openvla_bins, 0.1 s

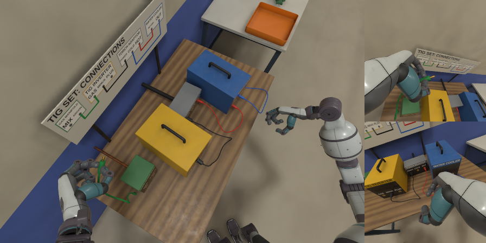R 458 34 1013, -45 74 50, -51 -67 54, 19, tips 24 31 133, 25 86 135, 9 55 94. L -230 129 575, 36 -37 85, 91 34 -24, 0, tips 25 -44 133, 28 -70 135, 9 -56 79. Base. Camera 1211, 0 -40 -92

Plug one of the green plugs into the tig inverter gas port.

128 128 128 128 128 128 41 128 128 128 128 128 128 128 128 128 128 128 128 128 128 128 0 128 128 128 128 128 128 128 128 128 128 128 128
